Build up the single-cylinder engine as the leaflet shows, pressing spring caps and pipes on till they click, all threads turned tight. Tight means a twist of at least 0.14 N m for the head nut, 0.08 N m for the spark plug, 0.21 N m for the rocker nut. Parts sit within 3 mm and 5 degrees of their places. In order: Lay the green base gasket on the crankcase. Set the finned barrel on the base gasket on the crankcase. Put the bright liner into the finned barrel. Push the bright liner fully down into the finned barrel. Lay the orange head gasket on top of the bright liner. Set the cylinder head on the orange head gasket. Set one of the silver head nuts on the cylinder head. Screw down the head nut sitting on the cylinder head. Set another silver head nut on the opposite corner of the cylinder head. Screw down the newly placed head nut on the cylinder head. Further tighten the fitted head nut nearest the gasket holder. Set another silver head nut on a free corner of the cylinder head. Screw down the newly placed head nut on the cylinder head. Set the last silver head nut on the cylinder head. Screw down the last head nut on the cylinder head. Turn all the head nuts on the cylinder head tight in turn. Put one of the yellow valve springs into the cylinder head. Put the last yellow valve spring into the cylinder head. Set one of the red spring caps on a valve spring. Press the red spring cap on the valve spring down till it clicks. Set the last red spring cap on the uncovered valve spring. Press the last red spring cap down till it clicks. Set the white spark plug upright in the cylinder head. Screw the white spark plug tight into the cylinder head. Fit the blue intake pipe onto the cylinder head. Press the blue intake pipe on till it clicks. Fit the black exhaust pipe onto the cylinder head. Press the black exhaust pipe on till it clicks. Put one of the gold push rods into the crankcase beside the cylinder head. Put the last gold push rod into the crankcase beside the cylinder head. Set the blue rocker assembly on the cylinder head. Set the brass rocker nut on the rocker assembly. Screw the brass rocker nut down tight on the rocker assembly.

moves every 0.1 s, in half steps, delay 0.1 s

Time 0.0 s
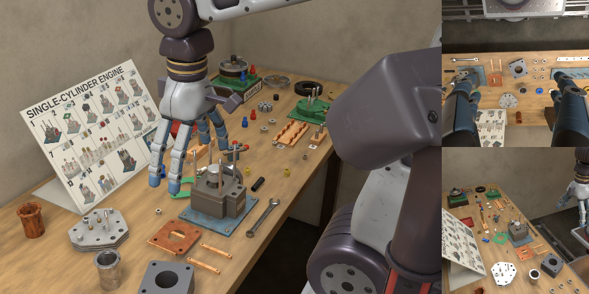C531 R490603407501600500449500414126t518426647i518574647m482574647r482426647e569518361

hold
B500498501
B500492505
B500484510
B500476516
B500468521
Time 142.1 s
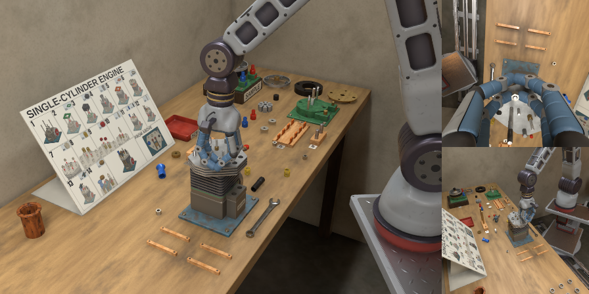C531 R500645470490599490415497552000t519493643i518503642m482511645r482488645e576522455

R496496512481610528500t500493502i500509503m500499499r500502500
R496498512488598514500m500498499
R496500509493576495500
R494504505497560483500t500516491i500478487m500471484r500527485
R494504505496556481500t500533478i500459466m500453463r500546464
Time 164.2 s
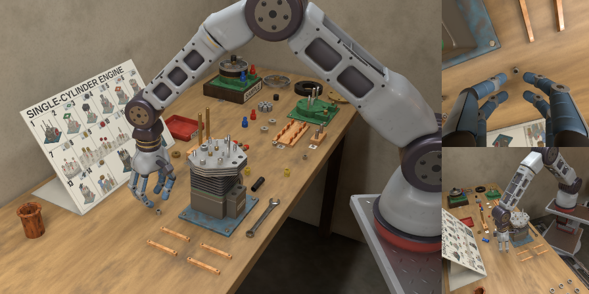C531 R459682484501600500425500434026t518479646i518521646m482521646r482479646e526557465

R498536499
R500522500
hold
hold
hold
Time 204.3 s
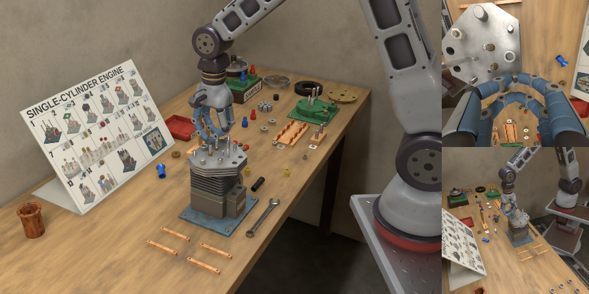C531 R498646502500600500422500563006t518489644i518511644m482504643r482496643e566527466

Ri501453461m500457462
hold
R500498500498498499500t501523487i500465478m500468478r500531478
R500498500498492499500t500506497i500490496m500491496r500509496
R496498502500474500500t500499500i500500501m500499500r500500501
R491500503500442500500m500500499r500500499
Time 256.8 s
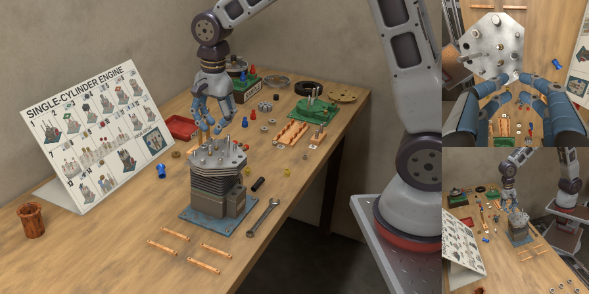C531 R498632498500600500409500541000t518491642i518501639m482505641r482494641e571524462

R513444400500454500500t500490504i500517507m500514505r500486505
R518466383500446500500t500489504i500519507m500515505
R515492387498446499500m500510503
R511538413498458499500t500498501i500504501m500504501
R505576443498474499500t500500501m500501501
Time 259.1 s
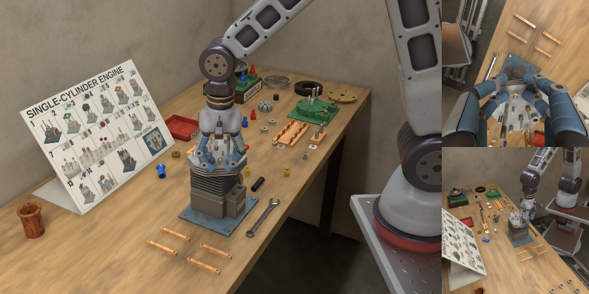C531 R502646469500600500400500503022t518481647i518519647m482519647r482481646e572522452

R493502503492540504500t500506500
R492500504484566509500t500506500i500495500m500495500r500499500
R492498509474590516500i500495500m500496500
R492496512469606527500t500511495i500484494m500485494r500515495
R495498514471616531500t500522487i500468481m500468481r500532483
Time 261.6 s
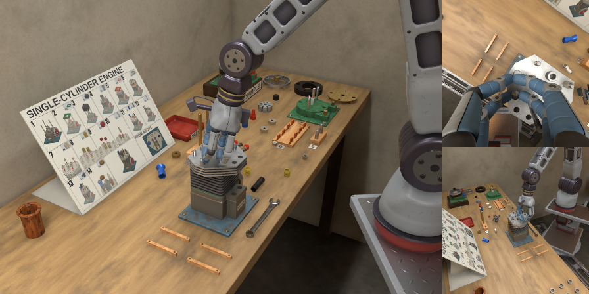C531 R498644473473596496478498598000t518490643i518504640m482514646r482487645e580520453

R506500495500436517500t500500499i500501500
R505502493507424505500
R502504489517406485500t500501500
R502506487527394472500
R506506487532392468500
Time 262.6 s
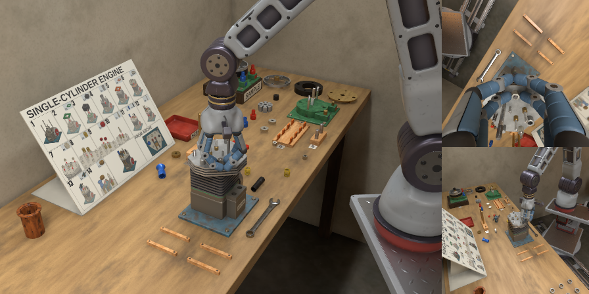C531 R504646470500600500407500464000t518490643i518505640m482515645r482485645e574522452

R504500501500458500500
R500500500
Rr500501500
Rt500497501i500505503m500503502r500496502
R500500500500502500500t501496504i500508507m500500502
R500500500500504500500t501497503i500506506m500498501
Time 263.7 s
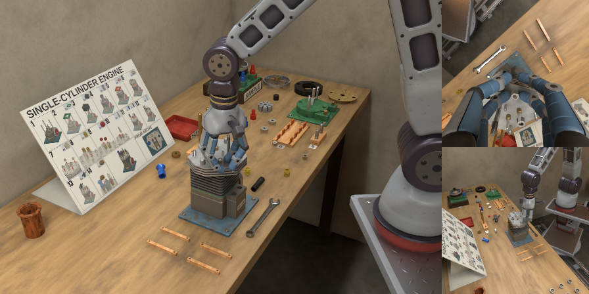C531 R503646469500600500401501484000t519493644i518504643m482512645r482487645e573522452

R483498503483612507500t500527482i500464472m500457469r500543470
R488496511474610516500t500520487i500473480m500464477r500535478
R492494512470610526500t500513492i500481488m500473485r500527486
R494494513473610528500t500506496i500490494m500481491r500518492
R496496512479610527500t500499499i500500499m500490496r500509497
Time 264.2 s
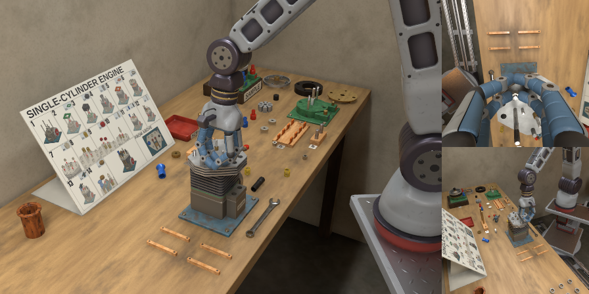C531 R499645471482598488427495568000t519493644i518503642m482511645r482489645e578521455

R498498511488596514500t500494501i500508502m500497499r500501500
R497502508493574495500i500508503m500497499
R494504505496560485500i500506503
R494504505496556481500t500516492i500478487m500470484r500528486
R497504505499540484500t500533479i500460467m500452463r500546465
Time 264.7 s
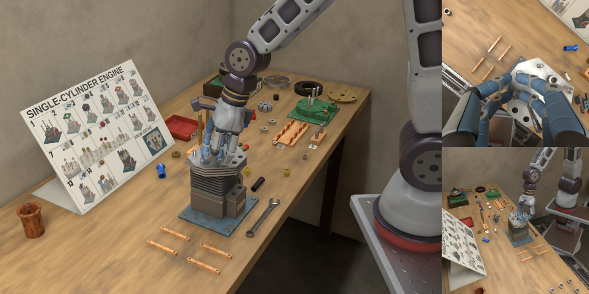C531 R498644473474597499492499600004t519487644i518507643m482514647r482487645e580520453

Rt500538471i500455454m500446447r500552450
R500502500499504497500t499534474i500459460m500448451r500550453
Rt499535472i500458459m500448449r500551452
Rt499532476i500461464m500450456r500548458
R503502499503498499500t500516491i500479487m500472485r500526486
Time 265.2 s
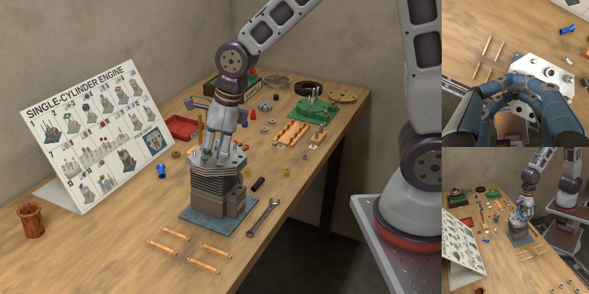C531 R498645474479598500504501600000t518493642i518501640m482511645r482489645e578521453

R501502498503496499500t501499500i500500501m500499500r500500501
R502502497502486504500m500501500
R503502495503474509500i500500499r500500499
R503502495504460512500t500501499i500500499m500499499r500500499
R505500493503446514500t500499499i500501499m500500499r500499499
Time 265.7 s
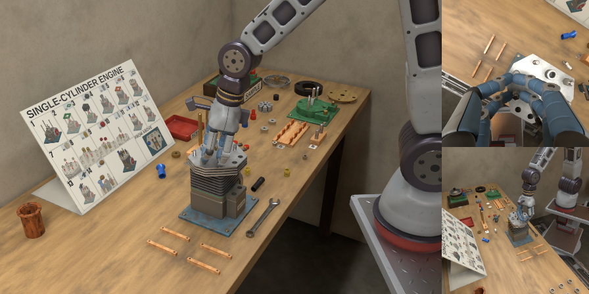C531 R498645473474597498487498599000t519490643i518503641m482515646r482487645e580520453

R506500495501436516500t500500499r500499500
R506502495503426509500r500499500
R502504489511412491500t500501500
R502506487523398474500
R505508486532392468500
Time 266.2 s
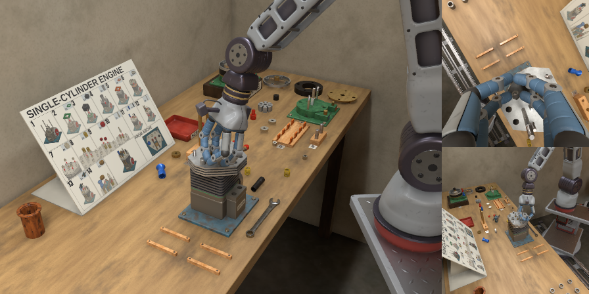C531 R499645471478597487432495573000t519490643i518504641m482515645r482486644e577521455

R510506490533390474500
R513504495525388485500
R516502499515386493500
R516500501507386497500
R513500502503402499500t499500500i500502501m500501500r500499500
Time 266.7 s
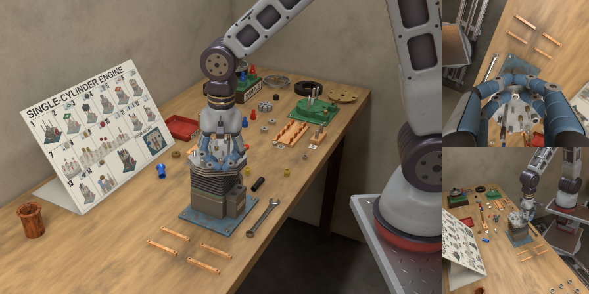C531 R503646469501600500402501480000t519490643i518504641m482515645r482485645e573522452

R508500503500444500500t500498501i500505502m500502501
hold
hold
R500500500500504500500t499494503i500508504m500502501r500498501
R500500500500508500500t499498503i500503504m500498501r500501501
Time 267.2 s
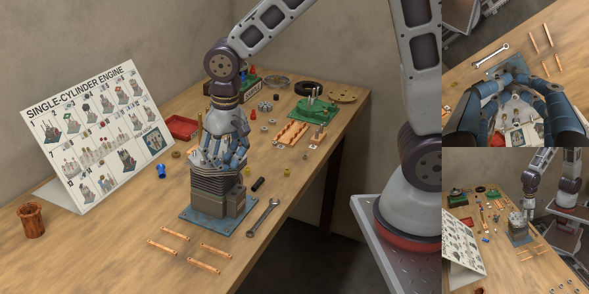C531 R504646470500600500414501448007t519487644i518510643m482516646r482484645e574522452

R497500501500518500500t499500502m500497501r500502501
R494500498500534500500t500503501r500503501
R489502498500568500500t500503500i500498500m500496500r500504500
R485502497497598501500t500503499i500495498m500495498r500505498
R483500500488612504500t500514493i500479489m500479489r500521490
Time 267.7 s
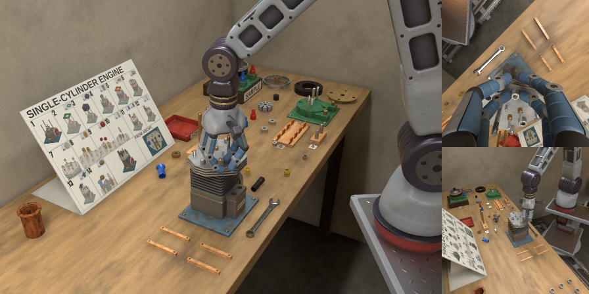C531 R502646469500600500400500492007t518488646i518511646m482513646r482486646e573522452

R487498505479612510500t500524486i500466478m500465478r500535479
R489496509472610519500t500524485i500467477m500462474r500538475
R492496512469608527500t500516491i500478486m500469482r500531483
R495496514475608529500t500509495i500487493m500477489r500521490
R498496513484606523500t500502498i500496498m500487494r500511496
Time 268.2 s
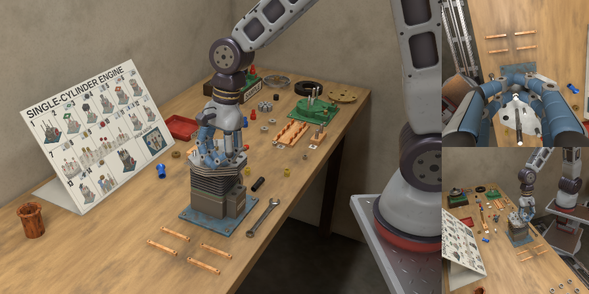C531 R499645471479597487432495573000t518493644i518503642m482511645r482489644e579520454

R498500511493590507500t500495501i500506502m500497499r500501500
R495502507494568491500t500494501i500507503m500497499r500501500
R494504505495558482500
R494504505496550481500t500513493i500483490m500474487r500524488
R497504505499532487500t500530481i500464471m500454466r500544468
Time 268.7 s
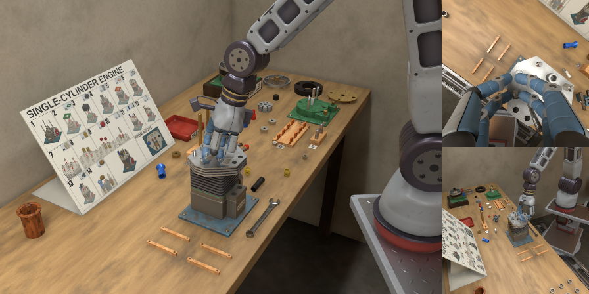C531 R498644474475597499495500600002t518487645i518505643m482514646r482487646e579520453

Rt500538471i500457456m500446448r500553450
Rt500530478i500464467m500452458r500548459
Rt500534472i500460460m500448450r500551451
Rt500534473i500460461r500551452
Rt500526483i500469475m500458469r500541470
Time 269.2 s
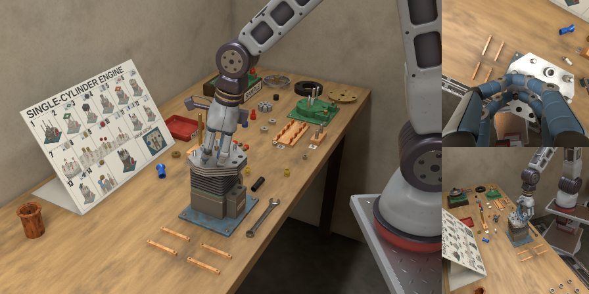C531 R498645474479598500504500600000t518493642i518501640m482511645r482489645e578521453

R501502498500498500500t500507496i500490495m500485494r500514494
R501502498502492501500t500499500i500501500m500500501r500500501
R502500497504482505500t500499500m500501500
R502500494505468511500r500500499
R505502493503452514500t500500499i500500499m500500499r500500499
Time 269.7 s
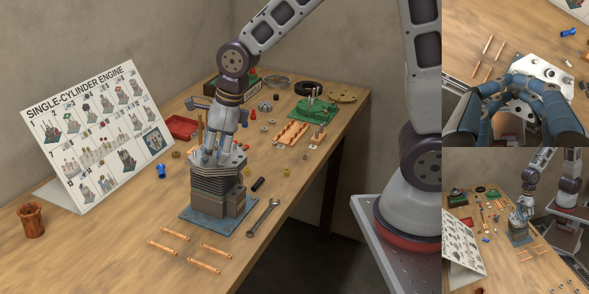C531 R498645473476597499491499600000t518490643i518503640m482514646r482487646e580520453

R505500493501440516500r500499500
R506500495501432516500m500499499r500499500
R504502491507418500500t500501500
R504506488518402481500
R502508487528390471500
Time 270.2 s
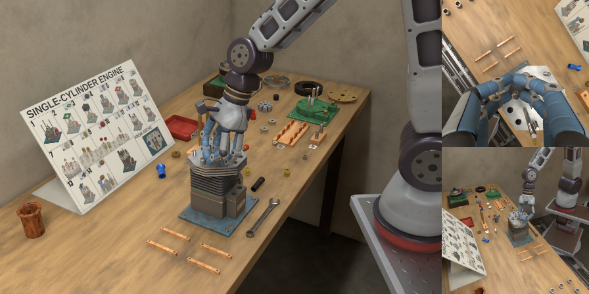C531 R499645471476596487439495579000t518489643i518503640m482515645r482486645e578521455

R508508488533388469500i500500501
R511506491529386479500
R515502496518384491500m500498499
R512500501507416497500m500499500
R504500501503460499500
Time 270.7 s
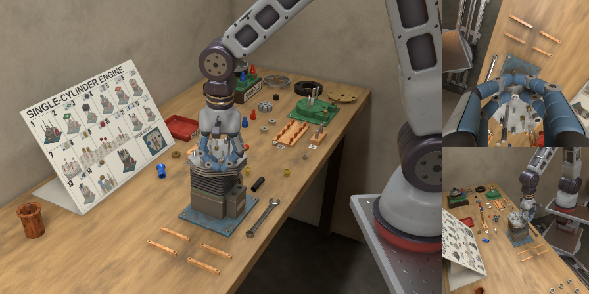C531 R503646469500600500401500485000t518489643i518504641m482514645r482485645e573522452

R500500500i500500499
hold
R500500500m500496502r500500502
Rm500478488r500511499
Rm500476487r500524488
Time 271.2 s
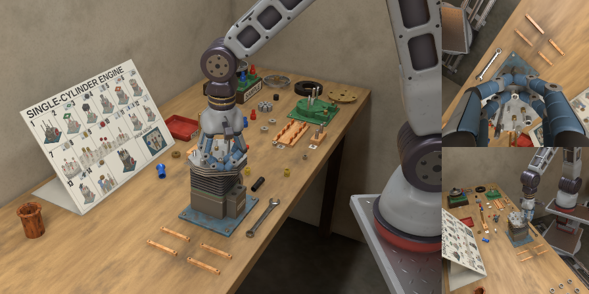C531 R503646469500600500402500480000t518490643i518504640m482511646r482485646e573522452

Rm500476487r500519491
Rm500477486r500521489
Rm500477487
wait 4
R496498499500534500500
R491498499499564502500
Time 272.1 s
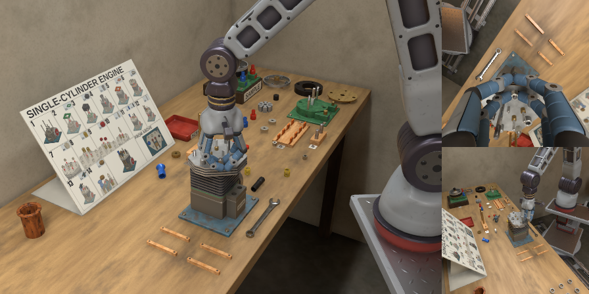C531 R502646469501600500401501488000t518490643i518504640m482510644r482487645e572522452

R490498500494568501500
R493498503491558503500
R495496504488548506500
R498496503489542509500
R498496503489538509500
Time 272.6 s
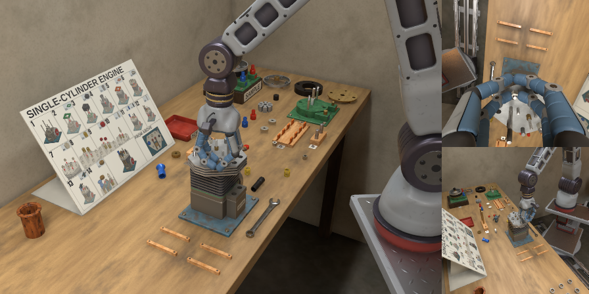C531 R500645470495600493407498537000t518490643i518504640m482511644r482487645e573522454

R498498503490534508500
R499498502494522505500
hold
hold
Rm500496497r500499499
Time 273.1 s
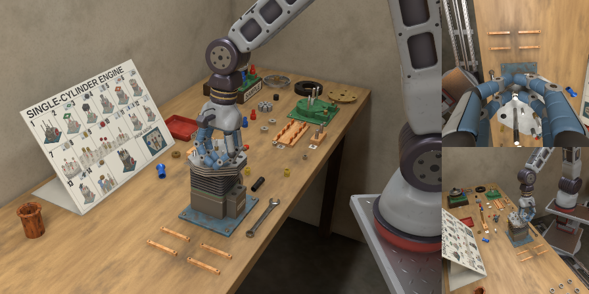C531 R500645470490599490414497552000t518490643i518504640m482511645r482487645e575522454

Rm500513499r500487500
Rm500511497r500486499
Rm500511497r500485499
Rm500507500r500497500
Rm500501503r500504502
Rm500498504r500507502
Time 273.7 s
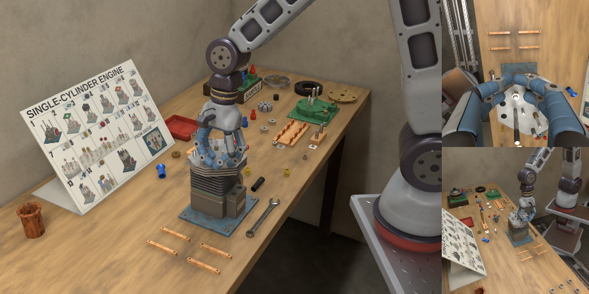C531 R500645470490599490415497552000t518490643i518504640m482523642r482473644e575522454

Rm500496503r500508502
Rr500510502
Rr500511502
Rr500510501
Rr500509499
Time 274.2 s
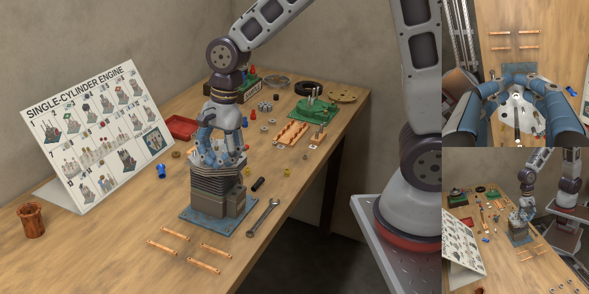C531 R500644470491599490415497552000t518490643i518504640m482520646r482482649e575522454

R497506501500494500500r500507497
R499508497509470494500r500504496
R503510495517440490500r500499496
R511508495518410491500r500496498
R516502499513390495500r500493500
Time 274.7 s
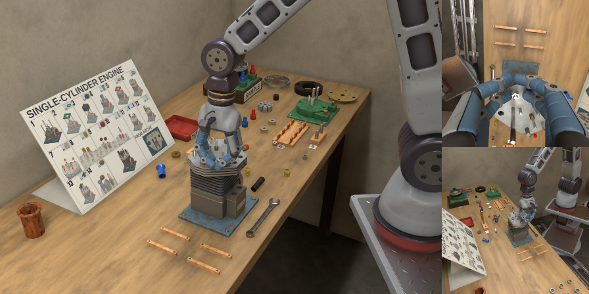C531 R501646469498600496403499525000t518490643i518504640m482520646r482484645e572522453

R518500503508380498500m500499501r500496501
R517500504503384499500r500498502
R511500502500426500500m500500501r500500501
R502502501500472500500r500501501
R500502500m500502501
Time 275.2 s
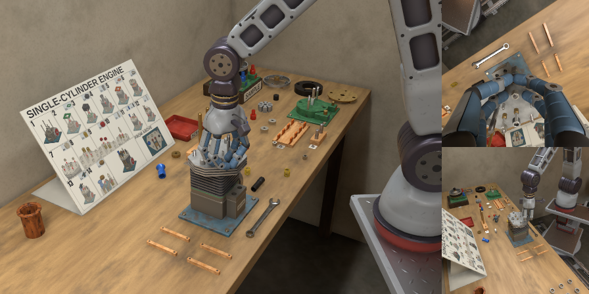C531 R505646470500600500417500444000t518490643i518504640m482519647r482480646e574522452

R500502500500500500500m500503501
Rm500504501
Rm500493501r500509500
Rm500480493r500522493
hold
R500502500
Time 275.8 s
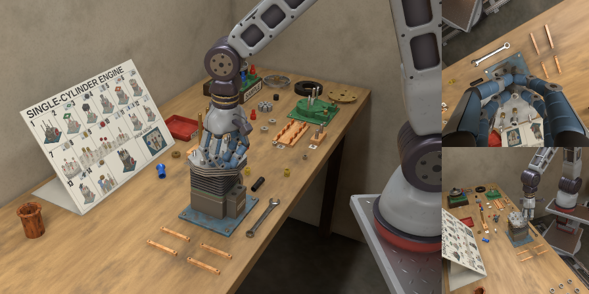C531 R505646470500600500418500443000t518490643i518504640m482512646r482487646e574522452

hold
hold
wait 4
R497500498500524500500
R493500495500548500500
R491500496500560500500
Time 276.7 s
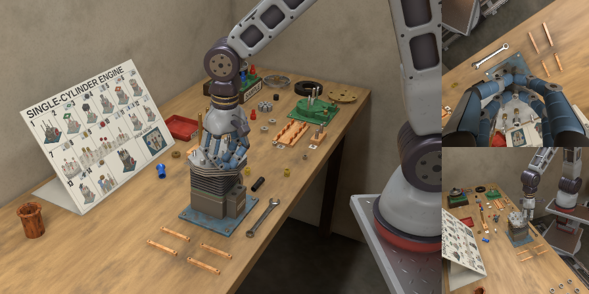C531 R504646470500600500409501458000t518490643i518504640m482512646r482487646e574522452

R491500496500560500500
R492500497500556500500
R491500499499550502500
R493500500499544502500
R493500503500540500500
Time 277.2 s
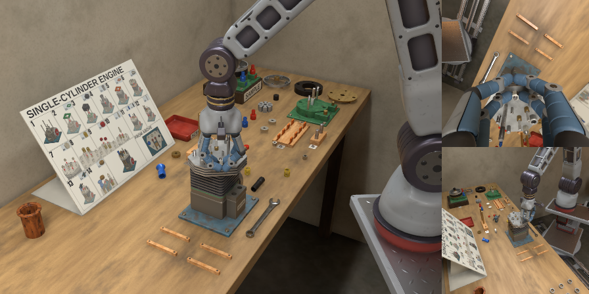C531 R502646469500600500400500504000t518490643i518504640m482512645r482487646e572522452

R494500501496538502500
R496498502493532503500
R499498502493520503500
R499500502
hold
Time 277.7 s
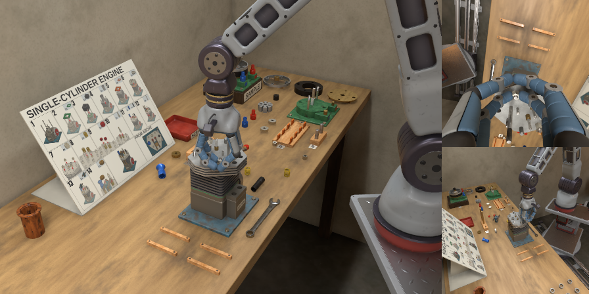C531 R501646469499600496404500527000t518490643i518504640m482512645r482488646e572523453

R500500500
R500500500500504500500
R499498502494522505500
R497498505486542510500
R495498507483554515500
R495498507484554516500
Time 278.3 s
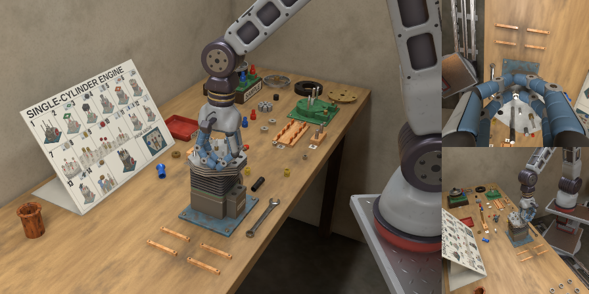C531 R500645470491599490414497550000t518490643i518504640m482513645r482488645e575522454

R497498505488544514500
R498498503492532509500
R497500501494516505500
hold
hold
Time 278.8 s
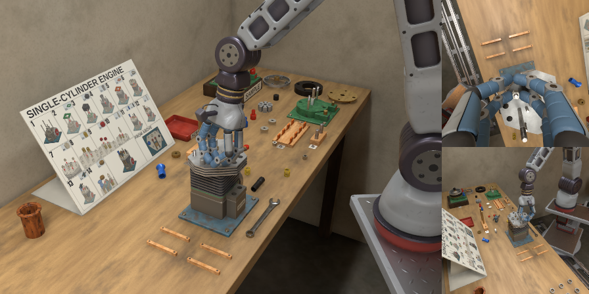C531 R500645471481597487428496570000t518490643i518504640m482513646r482488645e578521455

R499502494508470491500
R501504491517440483500
R502506489524426480500
R506506492524424483500
R507504493520424489500
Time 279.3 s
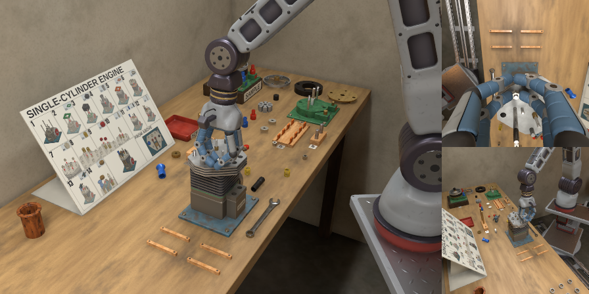C531 R501645470496600494407498536000t518490643i518504640m482512645r482488645e573522453

R509502497511424495500
R511500498504424498500m500487495
R512500501501426498500r500515494
R509500501500438500500
R505500503500450500500
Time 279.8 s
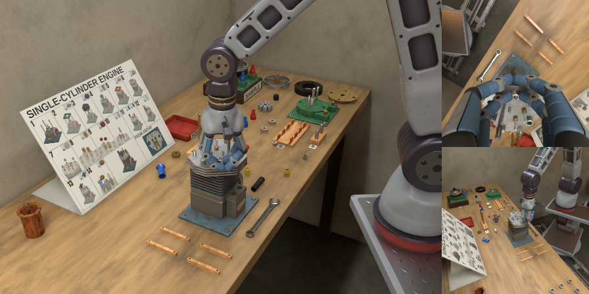C531 R504646469501600500406501467000t518490643i518504640m482512645r482488646e574522452

R505500503500458500500
R503500502500464500500
R503500502500472500500
R502500501500478500500
hold
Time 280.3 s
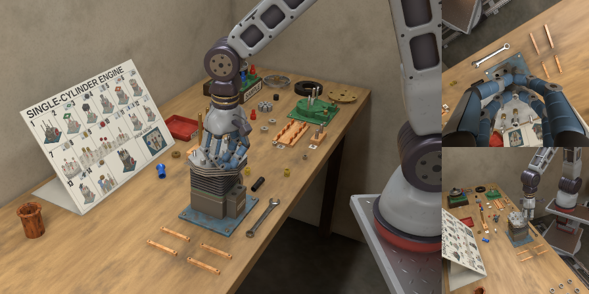C531 R505646470501600500419500442000t518490643i518504640m482512645r482488646e574522452

R500500500500496500500
hold
hold
Rm500513500r500489500
Rm500513498r500486499
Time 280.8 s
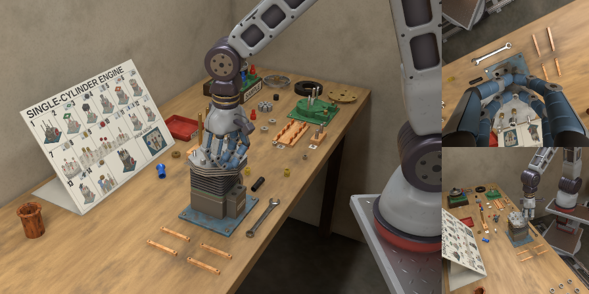C531 R505646470501600500421500439000t518490643i518504640m482515645r482485646e574522452

Rm500511497r500487498
Rm500507500r500492500
Rm500500502r500501501
Rm500497503r500504502
Rr500505501
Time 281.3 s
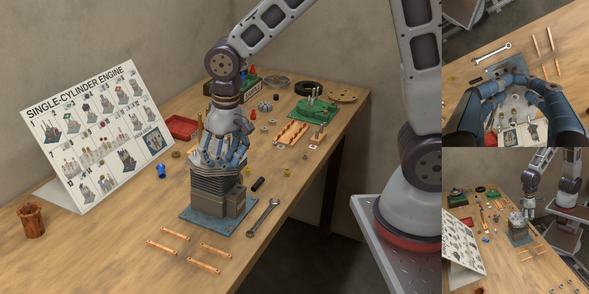C531 R505646470501600500421500439000t518490643i518504640m482523646r482477646e574522452

hold
Rr500503501
Rm500497501
Rm500497501r500501500
Rm500499501r500501500
R498502499500506500500
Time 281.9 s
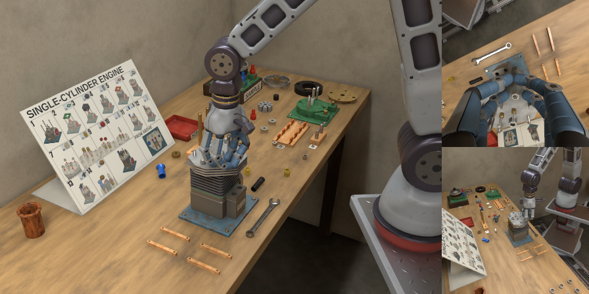C531 R505645470500600500420500439000t518490643i518504640m482519647r482481647e575522452

R494504498500540500500m500501499
R489504495500580500500m500502499
R483502496500606500500m500504499r500499500
R482502497496618502500m500503500
R485500504483620507500m500500501r500496501
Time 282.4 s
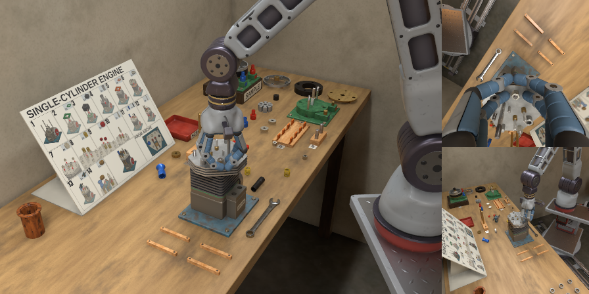C531 R502646469500600500400500504000t518490643i518504640m482519645r482482646e573522452

R487498508473610515500r500495501
R493498507478572514500r500494502
Rr500492503
Rr500491503
Rr500491504
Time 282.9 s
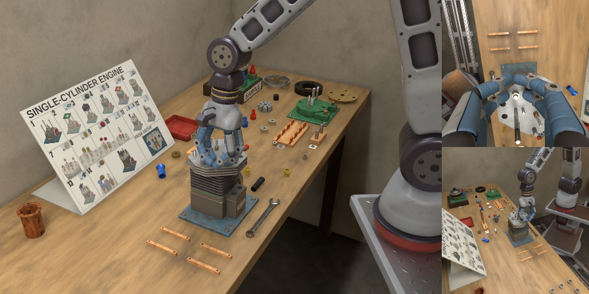C531 R500645470489599489416497554000t518490643i518504640m482520647r482481647e575522454

Rm500491500r500495503
Rm500475489r500498501
Rm500475489r500499500
Rm500476488r500506500
Rm500477487r500522493
Rm500477487
